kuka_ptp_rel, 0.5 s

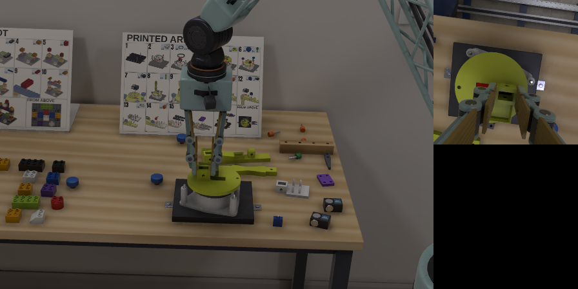R joints 33 29 115 0 36 58, 595 -362 923, 0 0 -100, 100 0 0, 32. Torso joints 42. Base. Camera 579 1164 1813, -1 -88 -48, -100 -1 4

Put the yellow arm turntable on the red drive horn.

PTP_REL {A1 0.00, A2 -0.57, A3 -0.32, A4 0.01, A5 0.88, A6 -0.01}
GRIP(18.6)
